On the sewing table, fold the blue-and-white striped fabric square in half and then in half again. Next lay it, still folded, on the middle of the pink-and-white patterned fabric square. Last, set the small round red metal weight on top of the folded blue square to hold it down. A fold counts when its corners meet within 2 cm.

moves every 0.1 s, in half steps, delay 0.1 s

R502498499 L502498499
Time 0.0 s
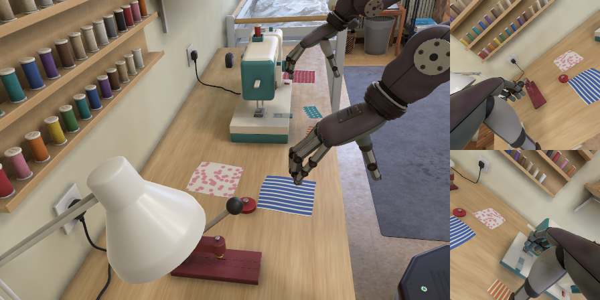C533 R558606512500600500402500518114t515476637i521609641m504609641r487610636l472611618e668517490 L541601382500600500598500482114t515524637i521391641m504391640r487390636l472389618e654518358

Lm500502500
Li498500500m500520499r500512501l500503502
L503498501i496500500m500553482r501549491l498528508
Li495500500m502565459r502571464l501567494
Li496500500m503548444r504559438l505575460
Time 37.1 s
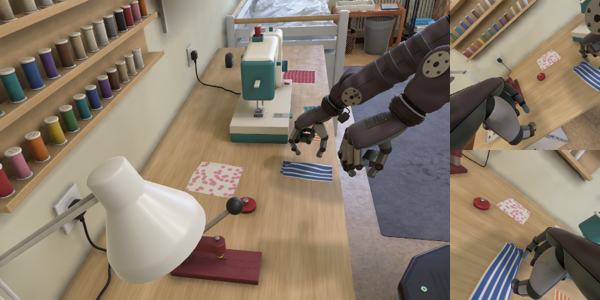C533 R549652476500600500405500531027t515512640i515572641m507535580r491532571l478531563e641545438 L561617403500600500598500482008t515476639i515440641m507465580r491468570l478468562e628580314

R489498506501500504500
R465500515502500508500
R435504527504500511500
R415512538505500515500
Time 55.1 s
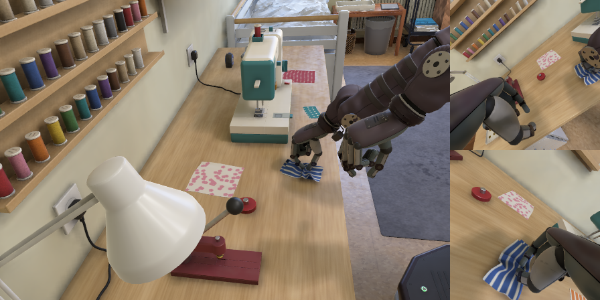C533 R546664474500600500406500535000t515532638i515549638m507537565r491537557l477535552e636552437 L561617403500600500598500482008t515476639i515440641m507465580r491468570l478468562e628580314

hold
Rt500504499i500497499m500500501r500499501l501500501
Rt500496500i500506501m500497504r500498505l501498504
Rt499485501i499517502m500499507r500496508l501498505
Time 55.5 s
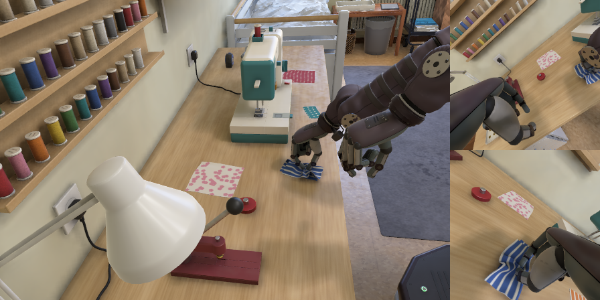C533 R546664474500600500406500535000t516532639i516548638m507537566r491536558l477535552e636553437 L561617403500600500598500482008t515476639i515440641m507465580r491468570l478468562e628580314

Rt499481501i499521502m499499512r500498507l501496508
Rt499481501m499500511r500499507l500498507
Rt500486501i500509501r500499505l500499505
Rt500490500i500505500m500500502
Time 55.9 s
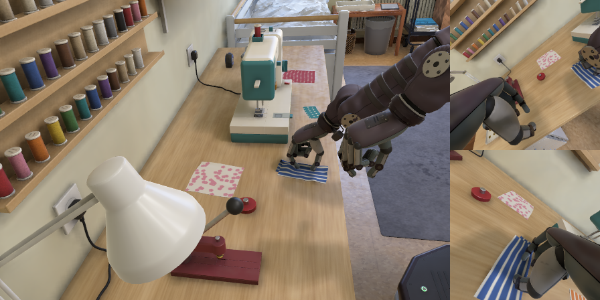C533 R546664475500600500406500535021t515516639i515569640m506535579r491533568l478531561e636552437 L561617403500600500598500482008t515476639i515440641m507465580r491468570l478468562e628580314

Rt500492500
R502496499i500504500
R502486499t500497501i500498500
R500476500t501504500i501493499m500500497r500501498l500500498
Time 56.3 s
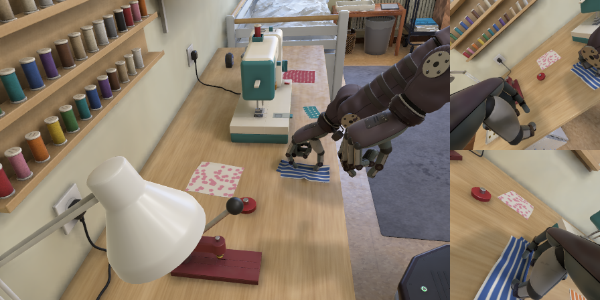C533 R546664474500600500406500535030t515508639i515572640m506535580r491532570l478532562e636552437 L561617403500600500598500482008t515476639i515440641m507465580r491468570l478468562e628580314

R493468504t501510500i501489498m500500496r500500496l500500497
R487470506m500500496r500500496
R484474509t500499500i500502501m500500503r500499502l500500502
R489482506t499497500i499509502r500500504
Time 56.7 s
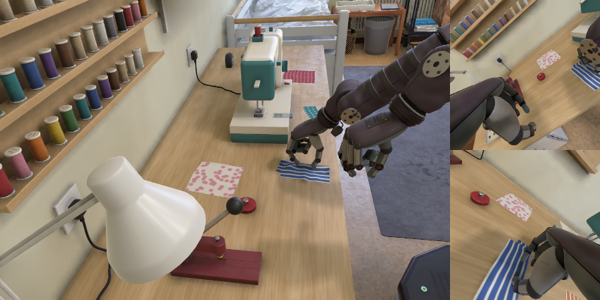C533 R545659475500600500406500535017t516517639i516562638m506535576r491532566l478532560e637551437 L561617403500600500598500482008t515476639i515440641m507465580r491468570l478468562e628580314

R495490504i499508502
hold
hold
hold
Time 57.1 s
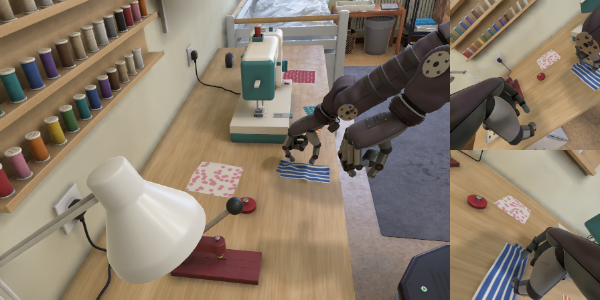C533 R543658475500600500406500535024t515513639i515570641m506535580r491532570l478532563e637551437 L561617403500600500598500482008t515476639i515440641m507465580r491468570l478468562e628580314

hold
hold
R501498504
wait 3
R499496503503482501500t500496500i500505500
R496492501504462501500t500486500i500514500
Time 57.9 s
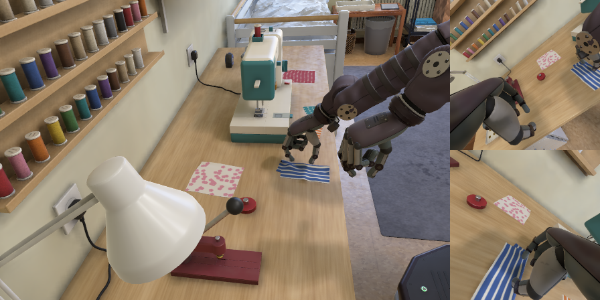C533 R543658476500600500406500534025t515513639i515570641m506535580r491532570l478532563e636550439 L561617403500600500598500482008t515476639i515440641m507465580r491468570l478468562e628580314

R490488503507438502500
R488486502508424504500
R484484503508416506500
R482482504508412506500i500501500
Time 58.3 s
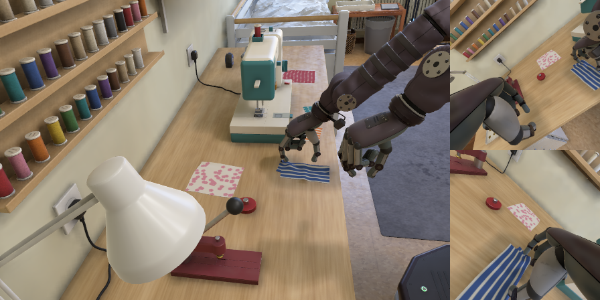C533 R542657476498600504400499498045t515500639i515584641m506535580r491532570l478532563e634540464 L561617403500600500598500482008t515476639i515440641m507465580r491468570l478468562e628580314

R482486504508410506500e489502688
R483490505506410506500e488526674
R483496505506410506500
R483500507506410506500
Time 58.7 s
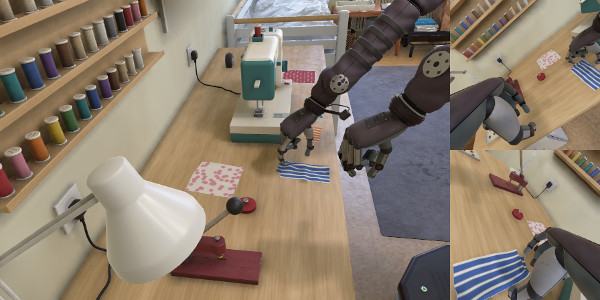C533 R538656476493599508415498447046t515499639i515584641m506535580r491532570l478532563e632542493 L561617403500600500598500482008t515476639i515440641m507465580r491468570l478468562e628580314

R483506507506414506500
R486510509506422504500
R489512506505434503500
R493510504503448503500
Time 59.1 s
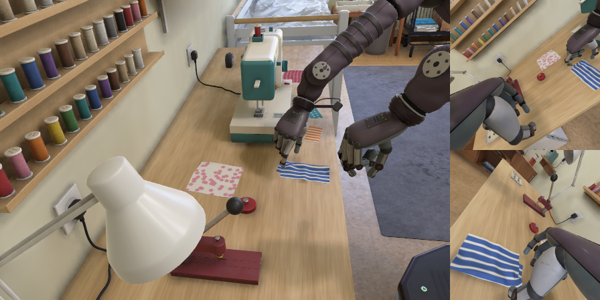C533 R535657477485599507451499413046t515499639i515584641m506535580r491532570l478532563e628553508 L561617403500600500598500482008t515476639i515440641m507465580r491468570l478468562e628580314

R497506503501468502500
hold
hold
R502498499500498500500
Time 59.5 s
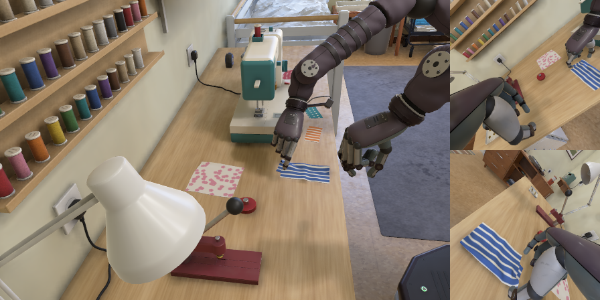C533 R534658478483598505469500405046t515499639i515584641m506535580r491532570l478532563e627557510 L561617403500600500598500482008t515476639i515440641m507465580r491468570l478468562e628580314

R502498499
hold
R502500499
R501510497
R501522496
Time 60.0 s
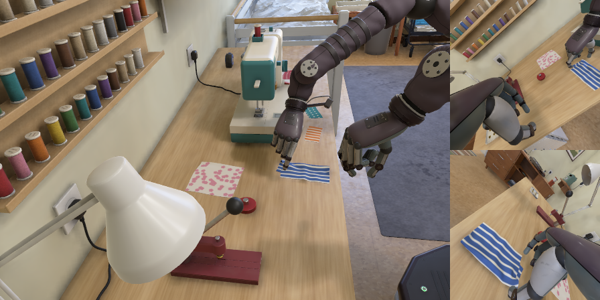C533 R533658477483598505469500405046t515499639i515584641m506535580r491532570l478532563e626558510 L561617403500600500598500482008t515476639i515440641m507465580r491468570l478468562e628580314

R501526496
R499524498
R500520500
R503516501
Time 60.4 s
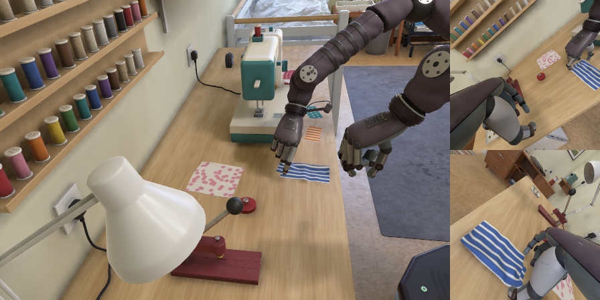C533 R533662477483598505469500405046t515499639i515584641m506535580r491532570l478532563e625561510 L561617403500600500598500482008t515476639i515440641m507465580r491468570l478468562e628580314

R503510501
R503506501
hold
hold
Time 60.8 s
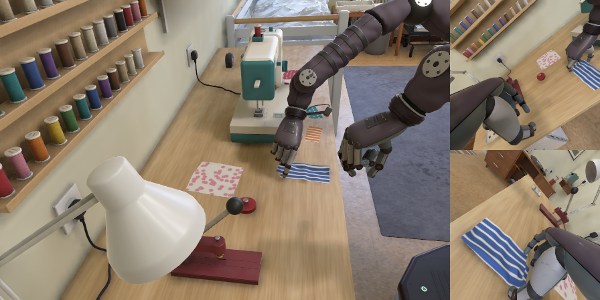C533 R533664477483598505469500405045t515499639i515584640m506535580r491532570l478532563e624561510 L561617403500600500598500482008t515476639i515440641m507465580r491468570l478468562e628580314

hold
Rt500510500i500495500
hold
Rt500506500
Rt500499500i500495500
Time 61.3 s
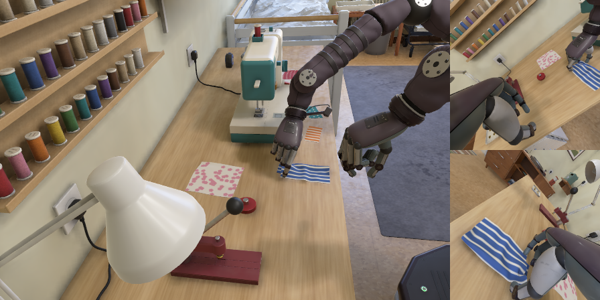C533 R533664477483598505469499405036t515508639i514581640m506535580r491532570l478532563e624561510 L561617403500600500598500482008t515476639i515440641m507465580r491468570l478468562e628580314

Ri500495500
Rt500499500i500495500
Rt500501500i500496500
Rt500499500i501499500
Rt500504500i501495499m500500498r500500499l500500499
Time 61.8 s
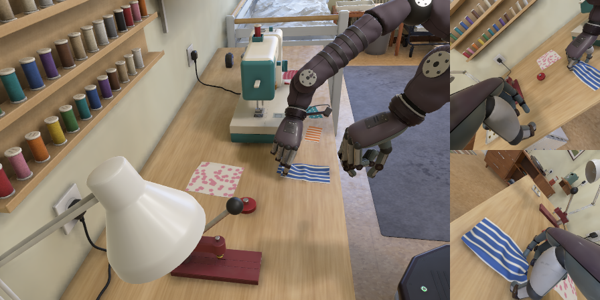C533 R533664477483598505469500405034t515507639i514577640m506535580r491532570l478532563e624561510 L561617403500600500598500482008t515476639i515440641m507465580r491468570l478468562e628580314

Rt500508500i501490499m500500496r500500496l500500497
Rt501508500i501490499
Rt501509500i501493499m500500496r500500496l500500497
Rm500500496r500501496l500501497
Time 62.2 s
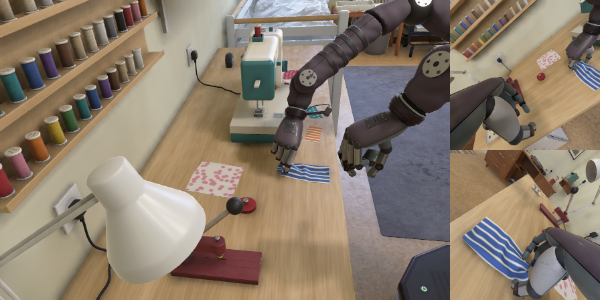C533 R533664477483598506469500405023t515513639i516567639m506535576r491532566l478532559e624561510 L561617403500600500598500482008t515476639i515440641m507465580r491468570l478468562e628580314

Rt501504500i500499500m500500496l500501497
Rt500502500i499501501m501500496r500501497l500501497
Ri499500501r500501498l500501498
Rt501500500i500501501m500500499r500501500l500501500
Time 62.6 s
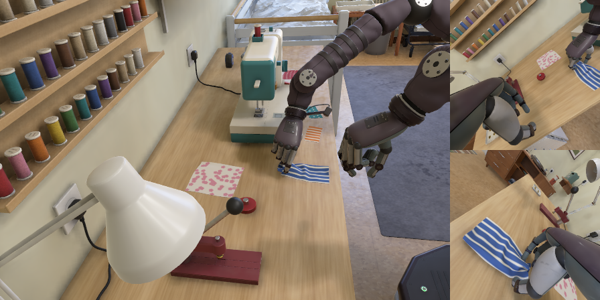C533 R533664477483598506469500405021t515515640i515566640m507535571r491534562l478533556e624561510 L561617403500600500598500482008t515476639i515440641m507465580r491468570l478468562e628580314

Rt501494501i500508501m500500504r500499504l500500503
Rt501488500i500516501m500500508r500499507l500499506
Rt501487500i500518501m500500508r500499507l500499506
Rt500486499i500515500r500499504l500499504
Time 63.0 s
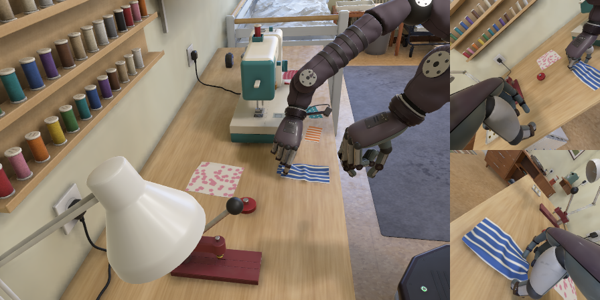C533 R533664477483598506469500405037t515505640i515578640m507535578r491533568l478532561e624561510 L561617403500600500598500482008t515476639i515440641m507465580r491468570l478468562e628580314

Rt500491500i500512500
Rt500497500i500509500
Ri500506500
R502496499t500501500i500501500
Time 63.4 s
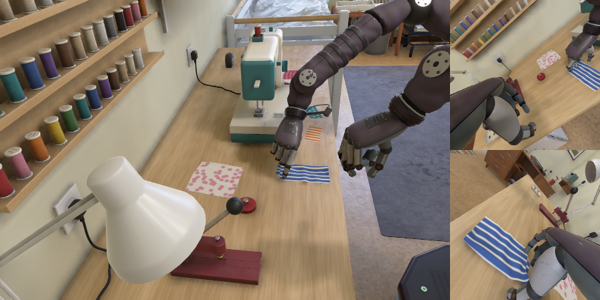C533 R533664477483598505469500405050t515497640i515589640m507535579r491532570l478532563e624561511 L561617403500600500598500482008t515476639i515440641m507465580r491468570l478468562e628580314

R502484499t500505500i500493500m500500499r500500499l500500499
R502470499t500509501i500488500m500500496r500500496l500500497
R503458501t500509501i500488500
R501460502500506500500t500502500i500497500m500500502r500500502l500500501
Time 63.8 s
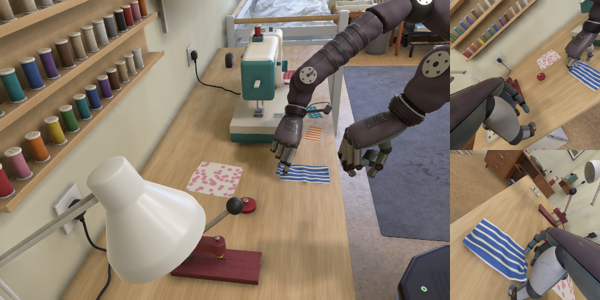C533 R533660477483598505469500405037t515505640i515578640m507535576r491532566l478532560e625559510 L561617403500600500598500482008t515476639i515440641m507465580r491468570l478468562e628580314

R496470501501516497500t500506499i500489500
R490482501501530496500i500488500
R485490500503538495500t500507499i500488500
R484496501503544495500t500507500i500488500
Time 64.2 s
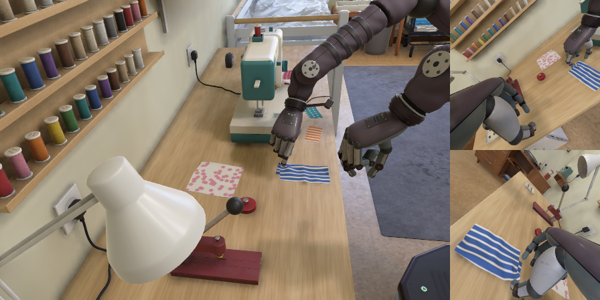C533 R532657477486599508456501410024t515511639i515566640m507535580r491532570l478532562e626555506 L561617403500600500598500482008t515476639i515440641m507465580r491468570l478468562e628580314

R482498502503546495500t500507500i500495500
R484502503503544497500t500506500i500495500
R486504502503538497500t500509500i500497500
R490504501504528499500t500501500i500497499
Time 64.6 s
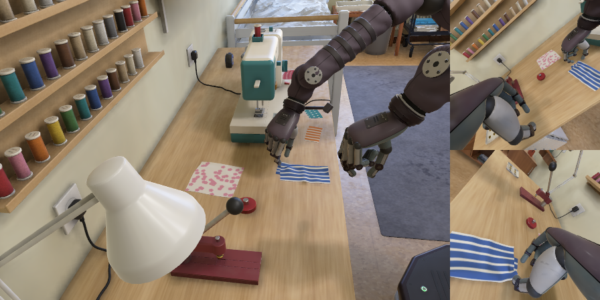C533 R529657478492599512434504425013t515520639i515559641m507535580r491532570l478532562e625552497 L561617403500600500598500482008t515476639i515440641m507465580r491468570l478468562e628580314

Rt500504499i501492498m500500498r500500498l500500498
R500500500500506500500t500504500i500499500m499500500r501500500l500499500
Rt500504500m500500501r500500501l500500501
Rt500503501r500500501
